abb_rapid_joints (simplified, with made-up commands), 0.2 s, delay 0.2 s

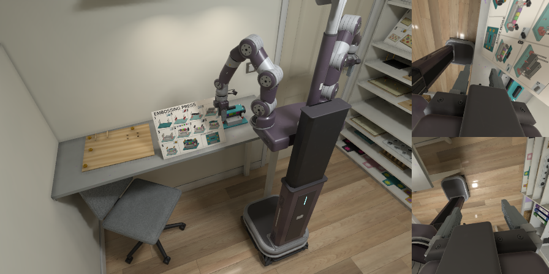R joints 59 7 8 114 0 52 -59, 228 -471 328, 0 0 -100, 0 -100 0, 94. L joints 35 -6 35 123 1 28 54, 268 329 225, 1 0 -100, 100 -1 1, 46. Torso joints 906. Base. Camera -852 787 1094, 73 -23 -65, -34 -94 -5
T_ROB_R: MoveAbsJ [58.9,6.7,7.6,113.8,-0.2,51.6,-58.9], v10, fine, tool0;
T_ROB_R: g_MoveTo 93.7;
T_ROB_L: MoveAbsJ [34.8,-5.7,34.7,122.6,0.9,28.2,54.1], v10, fine, tool0;
T_ROB_L: g_MoveTo 46.0;
Set_torso [906.3];
Set_base [0.0,0.0,0.0];

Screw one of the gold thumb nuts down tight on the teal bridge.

T_ROB_R: MoveAbsJ [58.8,6.7,7.6,113.9,-0.2,51.6,-58.8], v300, fine, tool0;
T_ROB_L: MoveAbsJ [34.8,-5.6,34.7,122.5,0.9,28.3,54.0], v300, fine, tool0;
Set_base [11.6,110.1,0.0];
